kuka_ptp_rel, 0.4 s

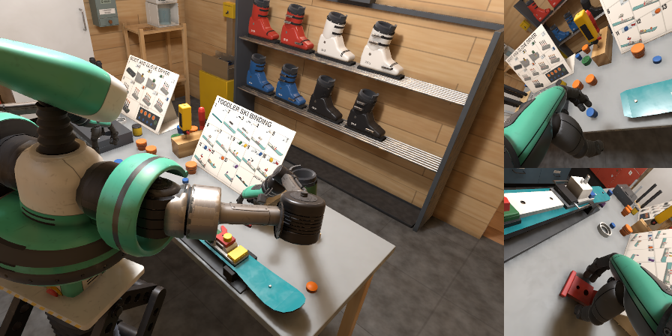R joints 81 64 -96 90 121 -51 -72, 482 -250 23, 2 1 -100, 18 98 1, 49, tips 15 14 124, 23 78 125, 6 79 125, -10 40 66, -22 39 60. L joints 84 91 -79 133 61 -63 49, 434 300 171, 0 1 -100, -100 0 0, 63, tips 15 -8 125, 24 -85 125, 6 -86 126, -10 -40 66, -22 -39 60. Torso joints 256. Base. Camera -371 -571 817, 78 30 -55, 39 -92 5

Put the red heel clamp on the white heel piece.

R: PTP_REL {A1 -0.87, A2 -0.55, A3 0.03, A4 -0.71, A5 0.07, A6 0.59, A7 -0.62}
R: GRIP(49.2)
